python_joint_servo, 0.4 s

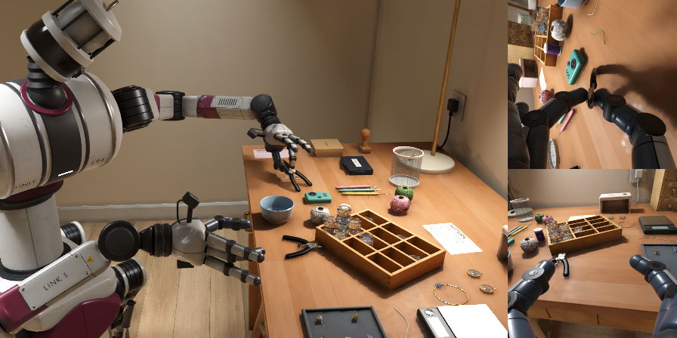R joints 90 22 119 110 -157 -32 123, 721 124 102, 57 81 -11, 82 -58 -1, 80, tips 0 -50 145, 23 102 129, 0 48 146, -23 103 129. L joints 151 131 72 109 -52 -57 -49, 492 553 46, 76 -43 -48, -53 2 -85, 5, tips 0 11 145, 23 -78 145, 0 -12 147, -23 -79 145. Torso joints 6. Camera 1234 -459 576, -60 70 -39, 76 66 0
right.servo_j([1.565, 0.388, 2.069, 1.918, -2.731, -0.556, 2.141])
right.gripper.move(0.080)
right.move_thumb(0.000, -0.050, 0.145)
right.move_index(0.023, 0.102, 0.129)
right.move_middle(0.000, 0.048, 0.146)
right.move_ring(-0.023, 0.103, 0.129)
left.servo_j([2.637, 2.281, 1.259, 1.911, -0.906, -1.001, -0.858])
left.gripper.move(0.005)
left.move_thumb(0.000, 0.011, 0.145)
left.move_index(0.023, -0.078, 0.145)
left.move_middle(0.000, -0.012, 0.147)
left.move_ring(-0.023, -0.079, 0.145)
torso.move(0.006)

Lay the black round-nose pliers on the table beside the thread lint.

right.move_middle(0.000, 0.048, 0.147)
right.move_ring(-0.023, 0.102, 0.129)
left.gripper.move(0.022)
left.move_thumb(0.000, 0.021, 0.144)
left.move_index(0.023, -0.091, 0.138)
left.move_middle(0.000, -0.018, 0.146)
left.move_ring(-0.023, -0.092, 0.138)
